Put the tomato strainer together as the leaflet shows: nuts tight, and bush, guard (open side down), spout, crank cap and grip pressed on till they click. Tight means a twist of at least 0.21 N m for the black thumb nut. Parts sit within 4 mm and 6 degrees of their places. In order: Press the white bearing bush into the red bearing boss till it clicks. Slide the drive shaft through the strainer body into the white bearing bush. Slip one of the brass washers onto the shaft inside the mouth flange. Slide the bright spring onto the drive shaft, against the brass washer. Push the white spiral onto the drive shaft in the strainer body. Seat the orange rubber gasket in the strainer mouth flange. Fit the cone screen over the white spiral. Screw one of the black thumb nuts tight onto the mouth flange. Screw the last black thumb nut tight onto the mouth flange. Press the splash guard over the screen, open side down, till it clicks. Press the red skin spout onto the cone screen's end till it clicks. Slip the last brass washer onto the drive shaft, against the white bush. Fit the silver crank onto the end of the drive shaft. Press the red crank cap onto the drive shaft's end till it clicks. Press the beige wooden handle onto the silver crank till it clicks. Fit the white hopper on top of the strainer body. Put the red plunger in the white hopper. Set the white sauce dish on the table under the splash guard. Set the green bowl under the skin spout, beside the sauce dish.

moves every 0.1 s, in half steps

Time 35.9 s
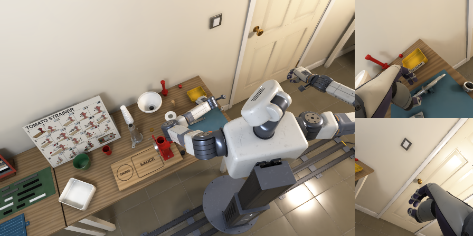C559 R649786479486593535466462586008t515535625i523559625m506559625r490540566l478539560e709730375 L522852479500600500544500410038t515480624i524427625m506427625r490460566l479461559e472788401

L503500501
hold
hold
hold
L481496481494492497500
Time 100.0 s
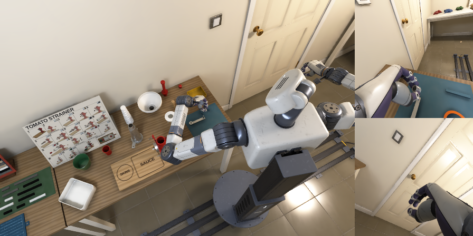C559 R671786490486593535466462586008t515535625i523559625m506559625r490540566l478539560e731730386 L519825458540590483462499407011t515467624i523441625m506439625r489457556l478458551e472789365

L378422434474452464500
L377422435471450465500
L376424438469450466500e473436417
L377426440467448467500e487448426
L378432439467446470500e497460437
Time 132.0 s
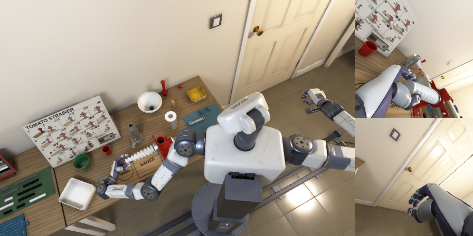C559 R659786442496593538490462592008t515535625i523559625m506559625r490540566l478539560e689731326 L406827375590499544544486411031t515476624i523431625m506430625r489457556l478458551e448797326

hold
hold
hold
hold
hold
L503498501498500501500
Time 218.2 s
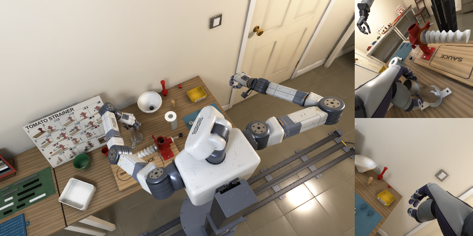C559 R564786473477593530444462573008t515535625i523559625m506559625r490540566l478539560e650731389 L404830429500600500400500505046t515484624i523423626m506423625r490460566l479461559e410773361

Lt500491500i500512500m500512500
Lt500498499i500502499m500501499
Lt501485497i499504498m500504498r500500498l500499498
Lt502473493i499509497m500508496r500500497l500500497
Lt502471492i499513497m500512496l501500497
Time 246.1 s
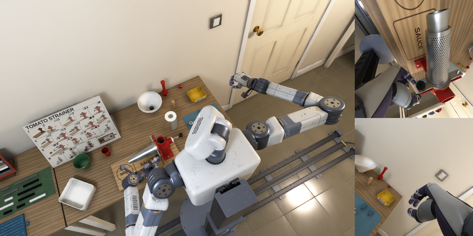C559 R564786473477593530444462573008t515535625i523559625m506559625r490540566l478539560e650730389 L449823373566500575499400501016t515475624i515431625m506457574r490460566l479461560e437787257

L484474531
L478492545
L477514548
L488528529i501508499
L503536496i500505499
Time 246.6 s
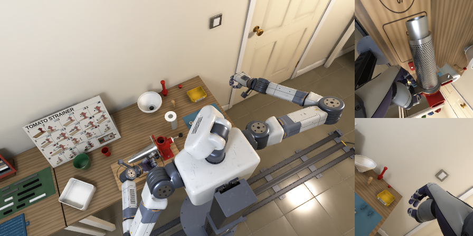C559 R564786473477593530444462574008t515535625i523559625m506559625r490540566l478539560e650730389 L445825381567500575498400501016t515475624i515431625m506457574r490460566l479461560e432791264

L517526468i500501500
L526506450
L524486454
L512472471t494493499
L497466504
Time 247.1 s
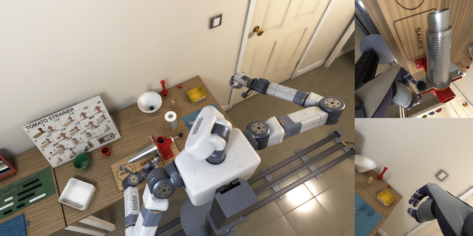C559 R564786473477593530444462573008t515535625i523559625m506559625r490540566l478539560e650730389 L449823372566500575499400501016t515475624i515431625m506457574r490460566l479461560e437787257

L485474532t500499500
L479492547
L477514548
L486528530i501508499
L501536497
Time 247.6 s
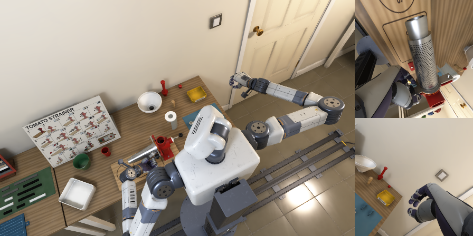C559 R564786473477593530444462574008t515535625i523559625m506559625r490540566l478539560e650730389 L445825381567500575498400501016t515475624i515431625m506457574r490460566l479461560e432791264

L513526469i500501500
L523506452
L522486455
L512472471t494493499
L498468501t496494499
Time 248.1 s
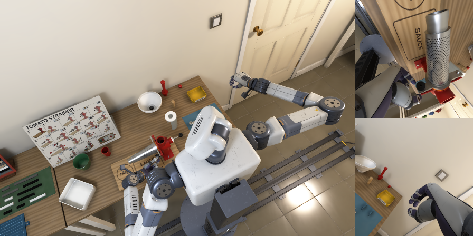C559 R564786473477593530444462573008t515535625i523559625m506559625r490540566l478539560e650730389 L449823373566500575499400501016t515475624i515431626m506457574r490460566l479461560e436786257

L484474531t499499500
L477494543
L478514545t501501500
L489528526i501507499
L503536496
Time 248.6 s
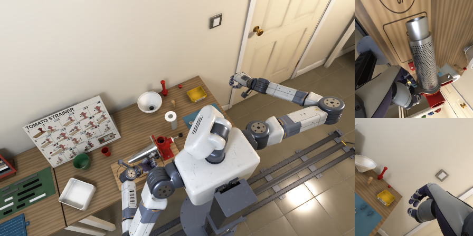C559 R564786473477593530444462574008t515535625i523559625m506559625r490540566l478539560e650730389 L445825380567500575498400501016t515475624i515431625m506457574r490460566l479461560e431790264

L516526469i500501500
L524506456
L523486457
L514470470t494492499
L500466500t496493499
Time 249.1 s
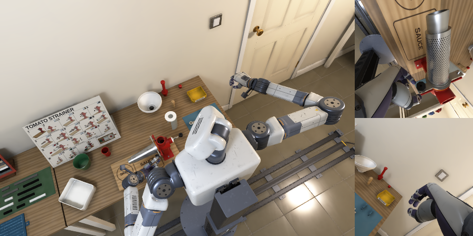C559 R564786473477593530444462573008t515535625i523559625m506559625r490540566l478539560e650730389 L449823373566500575499400501016t515475624i515431626m506457574r490460566l479461560e435786257

L484472531t499498500
L478494545
L476514546t501501500
L488528529i501507499
L504536498
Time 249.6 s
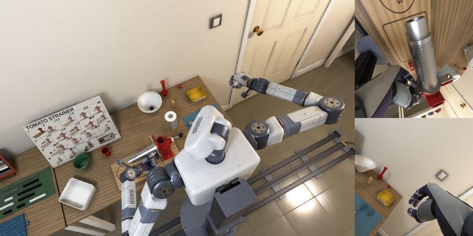C559 R564786473477593530444462574008t515535625i523559625m506559625r490540566l478539560e650730389 L445825381567500575498400501016t515475624i515431625m506457574r490460566l479461560e431790264

L517526471i500501500
L523508452
L522488455
L514472470t494493499
L498464501t496492499
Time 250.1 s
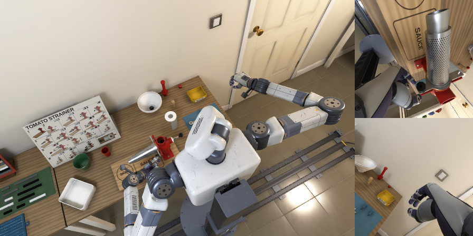C559 R564786473477593530444462573008t515535625i523559625m506559625r490540566l478539560e650730389 L449823373566500575499400501017t515476624i515431626m506457574r490460566l479461560e435786257

L483472532t499498500
L476492546
L475512547t501502500
L487526527t501501500i501507499
L502534495
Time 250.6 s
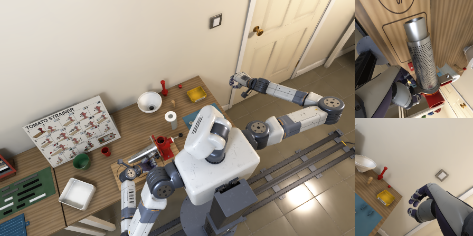C559 R564786473477593530444462574008t515535625i523559625m506559625r490540566l478539560e650730389 L445825381567500575498400501016t515475624i515431625m506457574r490460566l479461560e430789264

L510528477i500501500
hold
L503506492
Lt495495499
hold
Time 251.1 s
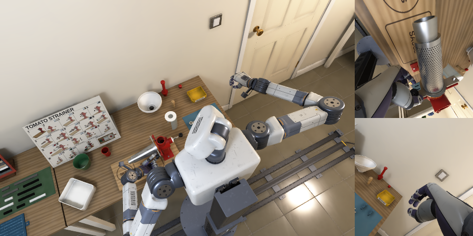C559 R564786473477593530444462574008t515535625i523559625m506559625r490540566l478539560e650730389 L446827379566500575499400501021t518480625i515431626m506457574r490460566l479461560e432789262

L504502491t494493499
L513498473e520492478
L521492458t493491498e527480461
L520480460
L509468482500500500500t494488497
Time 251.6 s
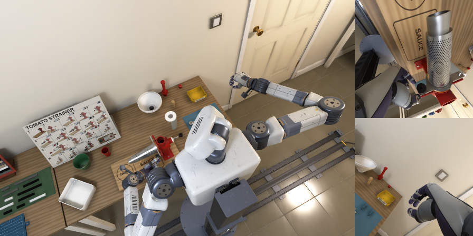C559 R564786473477593530444462573008t515535625i523559625m506559625r490540566l478539560e650730389 L449824372566500575499400501014t512473624i515431626m506457574r490460566l479461560e435786257

L490466516t500497500
L478480541t503503501
L477502548
L481520541i501505499
L497532513t501502500i501507499
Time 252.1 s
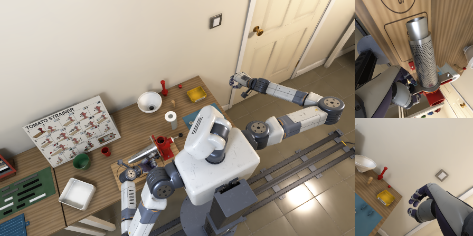C559 R564786473477593530444462574008t515535625i523559625m506559625r490540566l478539560e650730389 L445824380566500575498400501015t514474624i515430625m506457574r490460566l479461560e431789263

L511534483
L524520459i500501500
L524500451
L519480463t495494499
L506468486t496492499
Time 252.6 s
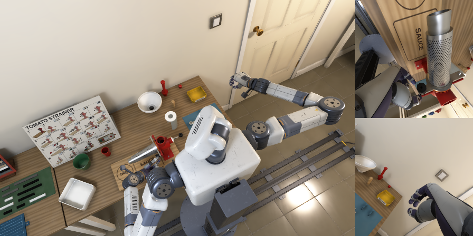C559 R564786473477593530444462573008t515535625i523559625m506559625r490540566l478539560e650730389 L449824373566500575498400501017t515476624i515432625m506457574r490460566l479461560e435786257

L490468519t499497500
L480480540
L478502545t501501500
L480518540
L494532514i501507499
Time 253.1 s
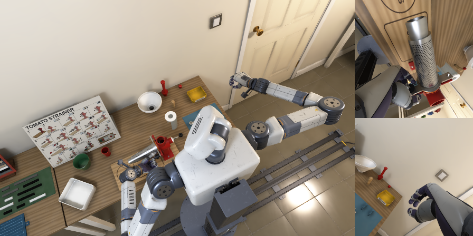C559 R564786473477593530444462574008t515535625i523559625m506559625r490540566l478539560e650730389 L445824381566500575498400501016t515475624i515431626m506457574r490460566l479461560e430789263

L508534485i500502500
L522518459
L524496451t499499500
L520478460
L508466485t494492499
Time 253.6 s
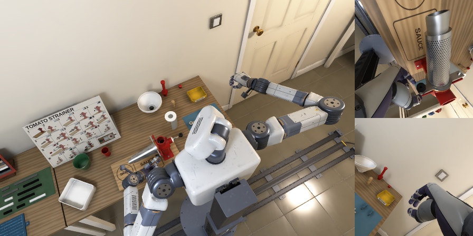C559 R564786473477593530444462573008t515535625i523559625m506559625r490540566l478539560e650730389 L449824373566500575499400501017t515476625i515431626m506457574r490460566l479461560e434786257

L490468519t498497500
L477480539t500499500
L476504546t501501500
L481520541i501506499
L496532513i501508499
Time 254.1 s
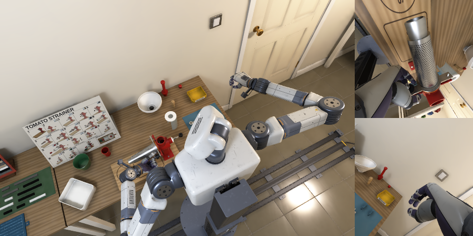C559 R564786473477593530444462574008t515535625i523559625m506559625r490540566l478539560e650730389 L445824381566500575498400501016t515475624i515431626m506457574r490460566l479461560e429788263

L511532483i500502499
L521516458
L522496451i500499500
L517480462t495495499
L506468486
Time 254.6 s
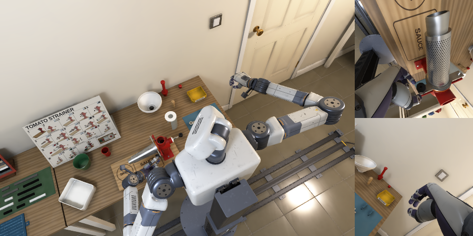C559 R564786473477593530444462573008t515535625i523559625m506559625r490540566l478539560e650730389 L449824373566500575499400501017t515476624i515431625m506457574r490460566l479461560e434785257

L490468519
L478480541t501500500
L476504546t501500500
L481520541i501506499
L497532513i501509499
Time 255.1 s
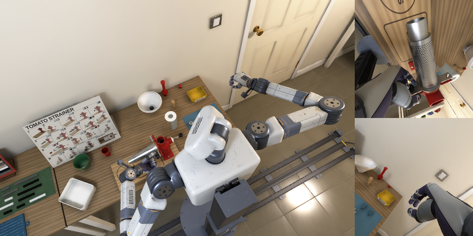C559 R564786473477593530444462574008t515535625i523559625m506559625r490540566l478539560e650730389 L445824381566500575498400501016t515475624i515430625m506457574r490460566l479461560e429788263

L511534483i500503500
L522518459i500501500
L525498453t499500500i500499500
L519480463
L508470485t494493499
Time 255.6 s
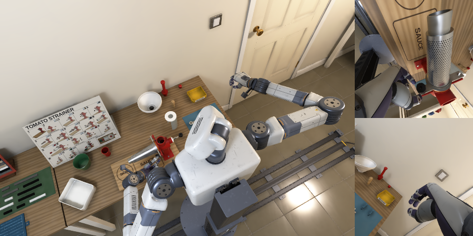C559 R564786473477593530444462573008t515535625i523559625m506559625r490540566l478539560e650730389 L449824373566500575499400501017t515477624i515431625m506457574r490460566l479461560e433785257

L491468518t498497499
L480482540t500499500
L476504546
L477518543i501505500
L489518526i501507499
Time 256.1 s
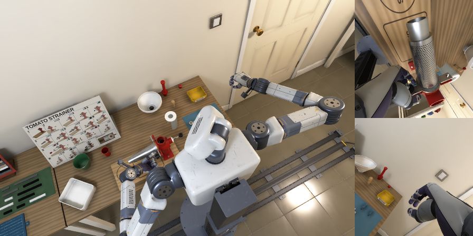C559 R564786473477593530444462574008t515535625i523559625m506559625r490540566l478539560e650730389 L445824381566500575498400501016t515475624i515430625m506457574r490460566l479461560e428788263

Li500502500
hold
hold
hold
L505514488
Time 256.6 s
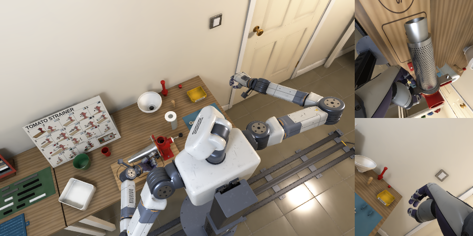C559 R564786473477593530444462573008t515535625i523559625m506559625r490540566l478539560e650730389 L445824381566500575499400501016t515475624i515431625m506457574r490460566l479461560e428789264

L513526473
L521518458
L525498453t499499500
L519478463
L508466485t494492499
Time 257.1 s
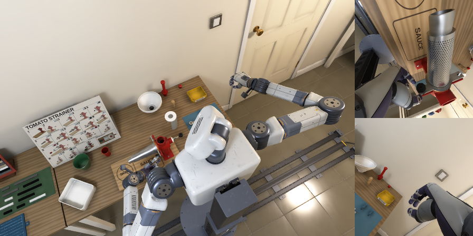C559 R564786473477593530444462573008t515535625i523559625m506559625r490540566l478539560e650730389 L449824373566500575499400501018t515477625i515431625m506457574r490460566l479461560e433785257

L489468517t498496499
L480482540t500499500
L476504546t501501500
L480520540
L495532512i501507499
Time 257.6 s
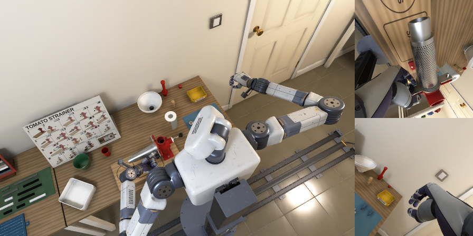C559 R564786473477593530444462574008t515535625i523559625m506559625r490540566l478539560e650730389 L445824381566500575498400501017t515475624i515430626m506457574r490460566l479461560e428787263

L510532481i500502500
L521516458
L524496451
L517480462t495495499
L508468485t494493499
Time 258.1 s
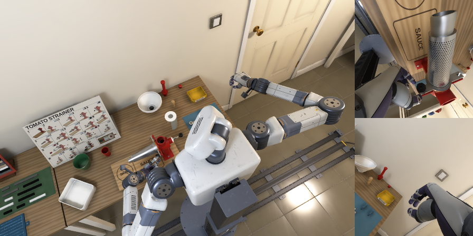C559 R564786473477593530444462573008t515535625i523559625m506559625r490540566l478539560e650730389 L449824373566500575499400501017t515476625i515431626m506457574r490460566l479461560e432784257

L491468518
L480482540t500499500
L475504547t501501500
L481520541t501501500
L494532514i501508499
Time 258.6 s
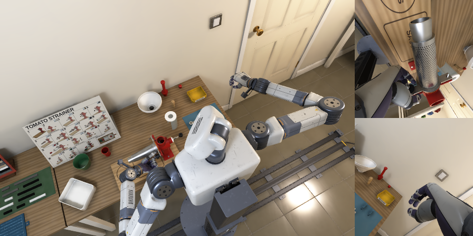C559 R564786473477593530444462574008t515535625i523559625m506559625r490540566l478539560e650730389 L445824381566500575498400501016t515475624i515431626m506457574r490460566l479461560e427787263

L509534482i500502499
L521518458e530490467
L524496450i500499500
L518478461t494495499
L509472482t492495499i500497501
